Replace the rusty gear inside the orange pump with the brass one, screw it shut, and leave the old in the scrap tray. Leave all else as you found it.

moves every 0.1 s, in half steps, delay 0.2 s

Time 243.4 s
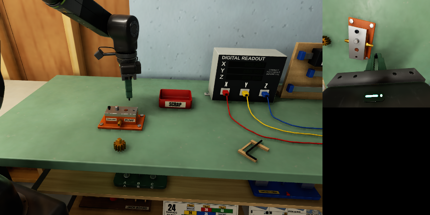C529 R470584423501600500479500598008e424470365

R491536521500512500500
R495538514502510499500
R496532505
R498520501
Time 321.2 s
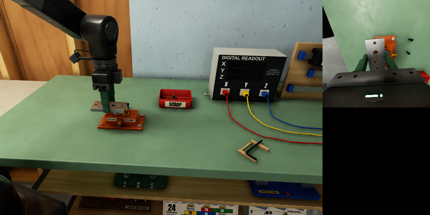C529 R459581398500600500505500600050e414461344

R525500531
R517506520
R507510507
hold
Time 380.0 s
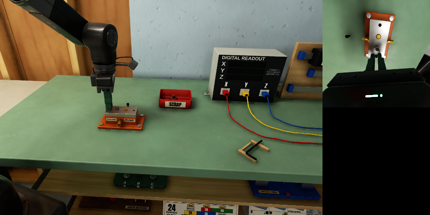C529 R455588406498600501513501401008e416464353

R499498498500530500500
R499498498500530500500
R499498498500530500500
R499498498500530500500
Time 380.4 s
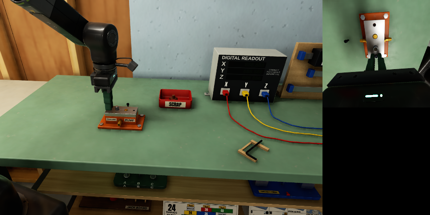C529 R455588406498600501494500400008e416464353

R499498498500530500500
R499498498500530500500
R499498498500530500500
R499498498500530500500
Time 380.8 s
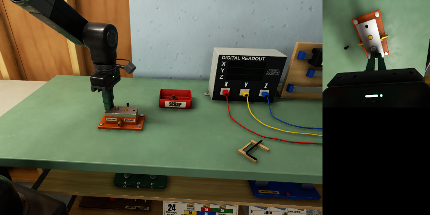C529 R455588406498600501472500404008e416464353

R499498498500530500500
R499498498498530501500
R499498498498530501500
R499498498500530500500
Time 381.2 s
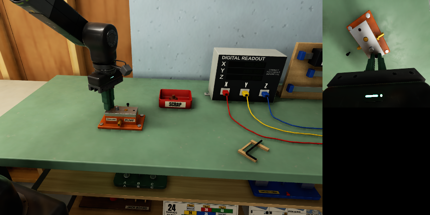C529 R455588406498600501450500413008e416464353

R499498498500530500500
R499498498500530500500
R499498498500530500500
R499498498500524500500
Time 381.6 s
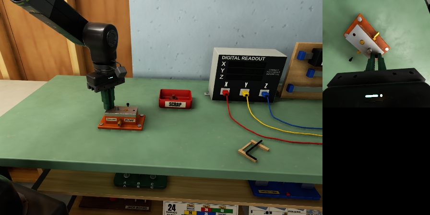C529 R455588406498600501432499427008e416464353

hold
hold
hold
R499498498500514500500
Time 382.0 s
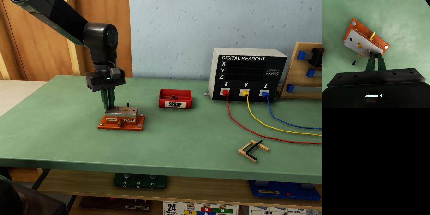C529 R455588407498600501420499439008e416464353

R499498498500538500500
R499498498498556501500
R499498498498560501500
R499498498499556498500
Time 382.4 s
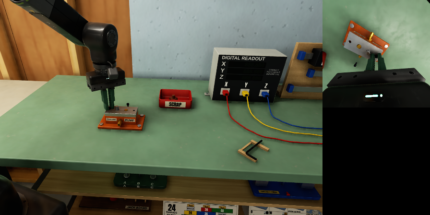C529 R455588407498600501413499450008e416464353

R499498498499536498500
hold
hold
hold
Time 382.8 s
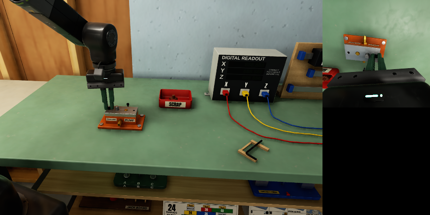C529 R455588407499600501401499487008e416464353

R499500498500500500508
hold
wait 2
R499500498
hold
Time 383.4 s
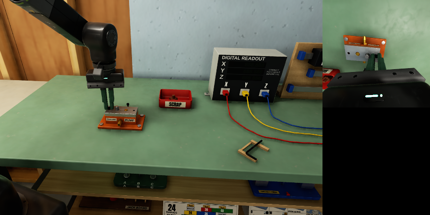C529 R455587407499600501401499488014e416464353

hold
R500498500500474500500
R500498500502426499500
R499500498502392499500
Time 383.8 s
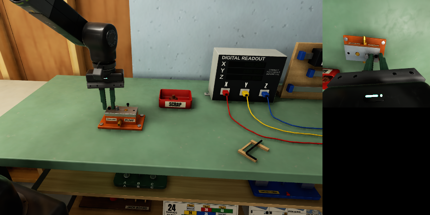C529 R455587407499600501401499485016e416464353

R500500497502384499500
R500500497502382499500
R499498498501382502500
R498498501500382500500
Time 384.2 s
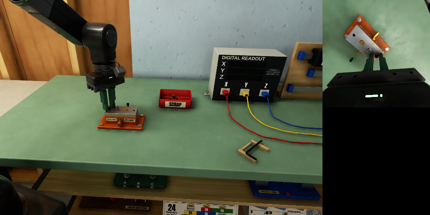C529 R455588406499600501441500419016e416464353

R500498500502382499500
R499500498502382499500
R499500498502382499500
R499500498500382500500
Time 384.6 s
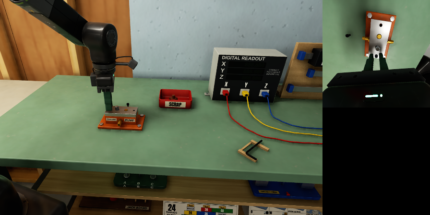C529 R455587406499600501526501404016e416464353

R499498498500382500500
R500498500503382500500
R499498498503382500500
R499500498502408499500
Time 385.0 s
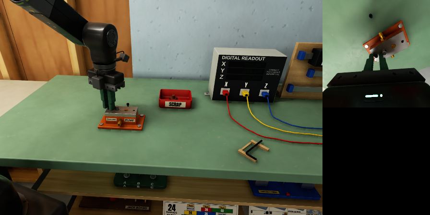C529 R455587406498600500592502460016e416464353

R499500498500456500500
hold
hold
hold
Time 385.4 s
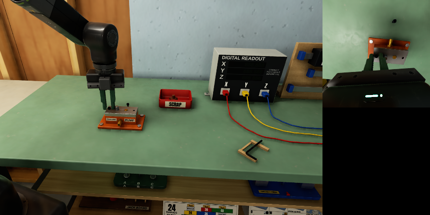C529 R455588406498600500599502513016e416464353

hold
R499498498500500500497
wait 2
R500500500
R500500500502500499497
hold
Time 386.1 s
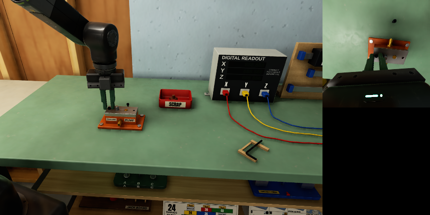C529 R455587406498600500599502512013e416464353

R499498498500500500497
hold
hold
hold
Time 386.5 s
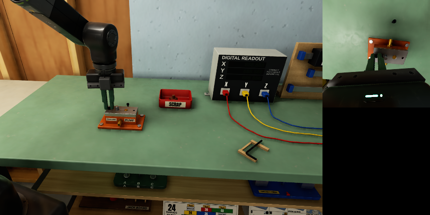C529 R456587406498600500599502512008e416464353

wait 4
R499500498500518500500
R499500498500550500500
R499500498500570500500
R499500498498576501500
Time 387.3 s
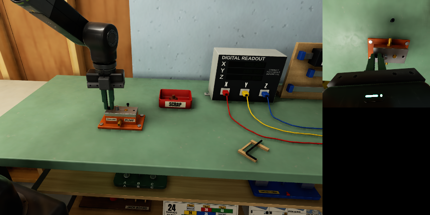C529 R455587406498600500600502502008e416464353

R499500498498578501500
R499500498498580501500
R499498498498580501500
R499498498498578501500
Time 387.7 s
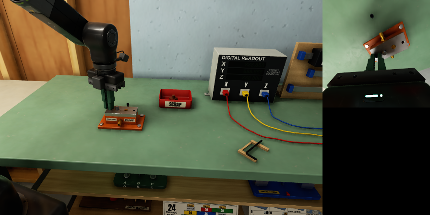C529 R455587406498600501584502446008e416464353

R499498498500578500500
R499498498499578498500
R499498498498578501500
R499498498498578501500
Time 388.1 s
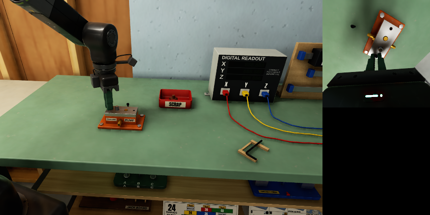C529 R455588406498600501539501408008e416464353

R499498498500578500500
R499498498500578500500
R499498498500578500500
R499498498500578500500
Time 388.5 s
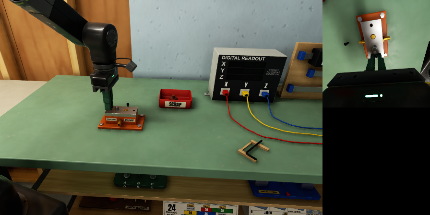C529 R455588406499600501481501402008e416464353

R499498498498578501500
R499498498498580501500
R499498498500580500500
R499500498500578500500
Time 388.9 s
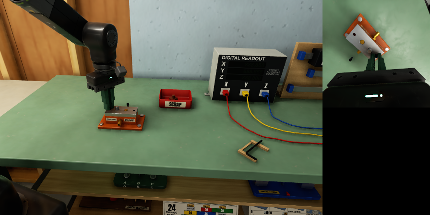C529 R455588407498600501429499430008e416464353

R499500498500578500500
R499498498498560501500
R499498498498528501500
hold
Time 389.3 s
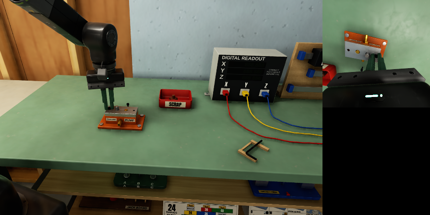C529 R455588407499600501402499481008e416464353

hold
R499498498500500500508
hold
hold
hold
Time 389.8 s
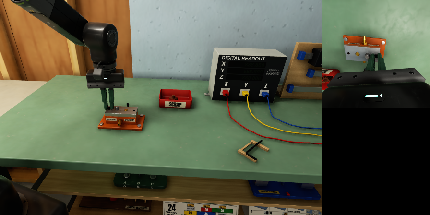C529 R455588407499600501401499488008e416464353

hold
hold
R499500498500474500500
R499500498502426499500
R500500500502392499500
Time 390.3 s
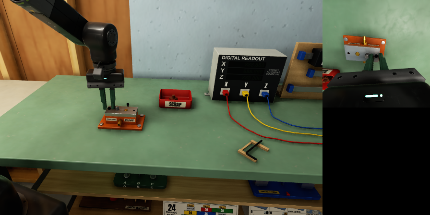C529 R455587407499600500401499485016e416464353

R500498500502382499500
R500498500500382500500
R500500497500382500500
R499500498503382500500
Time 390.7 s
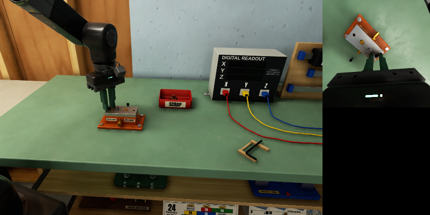C529 R455587407499600500441500419016e416464353

R499500498503382500500
R500498500502382499500
R500498500502382499500
R499498498502382499500
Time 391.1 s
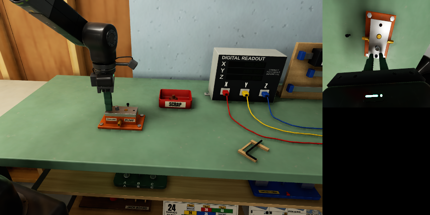C529 R455588406499600501526501404016e416464353

R500500497500382500500
R499500498500382500500
R500498500502382499500
R499498498502408499500
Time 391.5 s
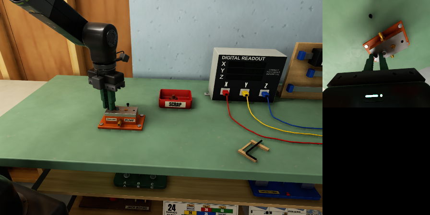C529 R455588406499600500592501460016e416464353

R499500498500456500500
hold
hold
R499498498
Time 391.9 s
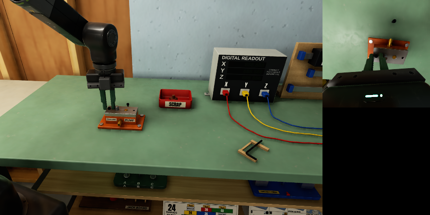C529 R456588406499600500599501513016e416464353

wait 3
R499500498500500500497
hold
hold
R499498498502500499497
hold
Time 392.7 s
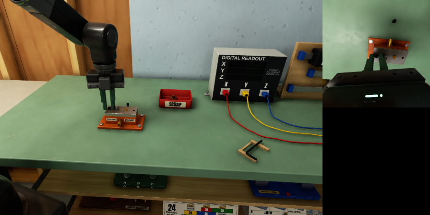C529 R455588406499600500599501512013e416464353

R499498498500500500497
hold
hold
hold
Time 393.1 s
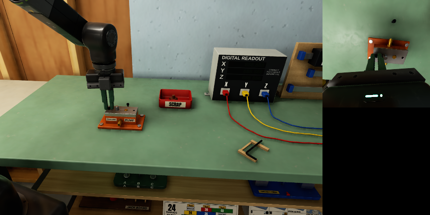C529 R456588406499600500599501512008e416464353

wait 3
R500500500500518500500
R500500500500550500500
R500500500500572500500
R499498498500578500500
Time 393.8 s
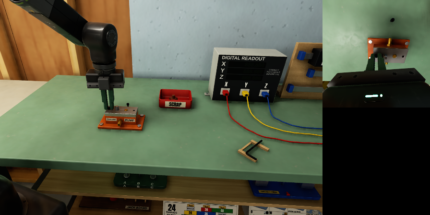C529 R455588406499600500600501501008e416464353

R499498498498578501500
R499498498498578501500
R499498498500578500500
R499498498500578500500
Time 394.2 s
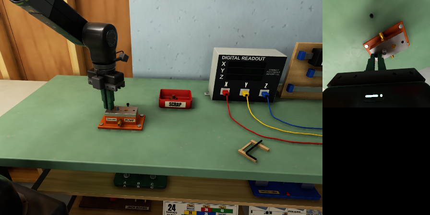C529 R455588406499600500584501446008e416464353

R499498498500578500500
R499498498500578500500
R499498498498578501500
R499498498498578501500
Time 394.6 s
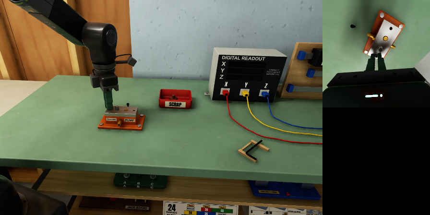C529 R455588406499600500539501408008e416464353

R500498500500578500500
R500498500500578500500
R500498500500580500500
R499498498500580500500
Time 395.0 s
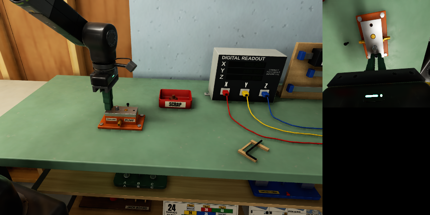C529 R455588406499600500481500402008e416464353

R499498498500578500500
R499498498498578501500
R499498498498578501500
R499498498500578500500
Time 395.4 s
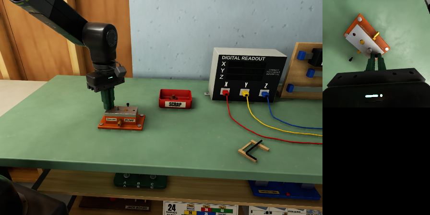C529 R455588407499600501428499430008e416464353

R499498498500578500500
R499498498500560500500
R499498498500528500500
hold
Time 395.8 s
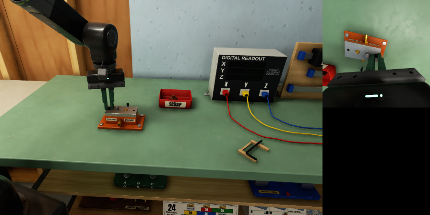C529 R455588407499600501402499481008e416464353

hold
R499498498500500500508
hold
hold
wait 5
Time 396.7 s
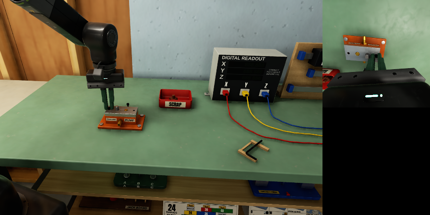C529 R455588407499600501401499488008e416464353

hold
hold
R499500498500474500500
R499500498502426499500
R500500500502392499500
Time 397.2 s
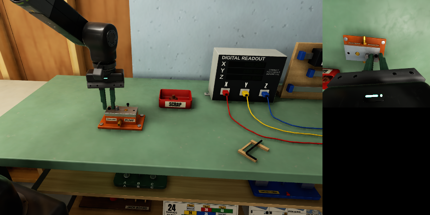C529 R455587407499600501401499488016e416464353

R502498499502382499500
R499498498500382500500
R499500498500382500500
R499500498503382500500
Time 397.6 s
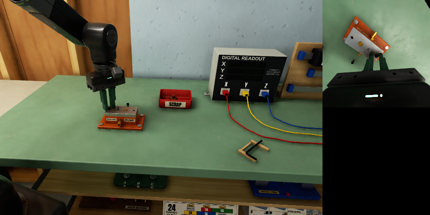C529 R455588407499600501432500426016e416464353

R500498497503382500500
R499498498502382499500
R500500500502382499500
R500500500500382500500
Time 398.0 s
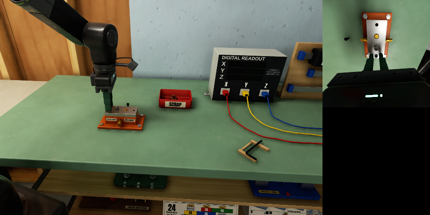C529 R455588406498600501515501401016e416464353

R499498498500382500500
R499498498502382499500
R499500498502382499500
R499500498502408499500
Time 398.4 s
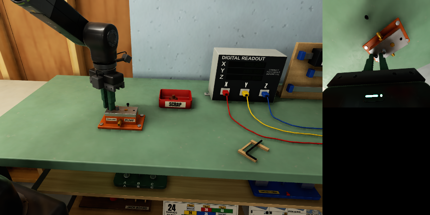C529 R455588406498600500587501450016e416464353

R499500498500456500500
hold
hold
hold
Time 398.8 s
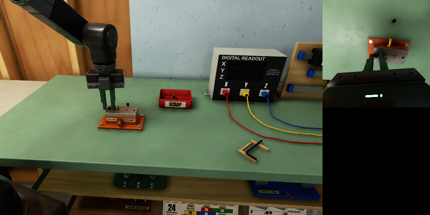C529 R455588406499600500599501512016e416464353

hold
R499498498500500500497
hold
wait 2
R500500497500500500497
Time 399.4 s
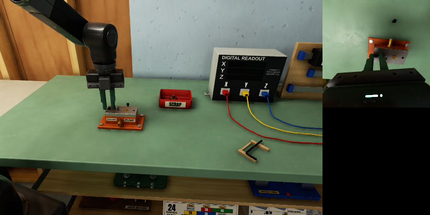C529 R455588406499600499599501512013e416464353

hold
R499498498500500500497
hold
hold
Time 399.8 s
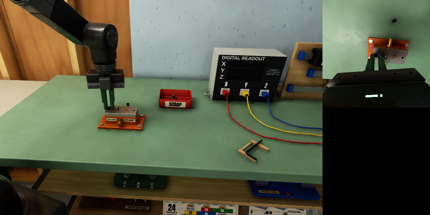C529 R456588406499600499599501512008e416464353

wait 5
R500498500502518499500
R500498500500550500500
R499498498500572500500
R499498498500578500500
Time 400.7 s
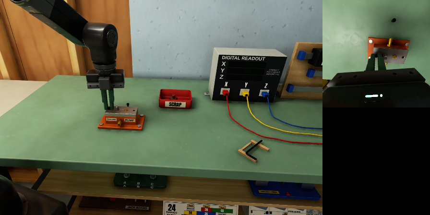C529 R456588406499600499600501507008e416464353

R499498498500578500500
R499498498500578500500
R500498500500578500500
R500498500498578501500
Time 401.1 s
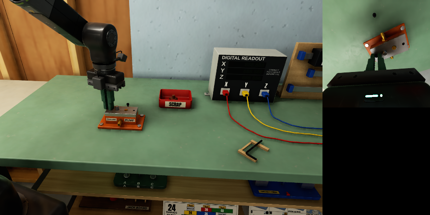C529 R455588406499600500588501452008e416464353

R500498500498578501500
R500498500500578500500
R497498500500578500500
R497498500500580500500
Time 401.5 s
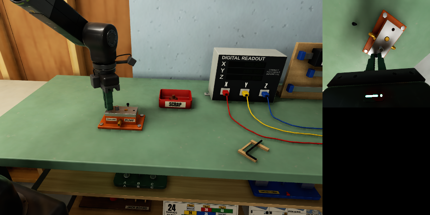C529 R455588406498600500546501411008e416464353

R499498498500580500500
R499498498500578500500
R499498498500578500500
R499498498498578501500
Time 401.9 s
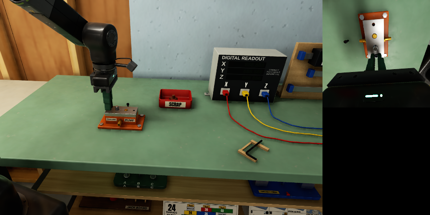C529 R455588406498600500487500401008e416464353

R499498498498578501500
R499498498500578500500
R499498498500578500500
R499498498498578501500
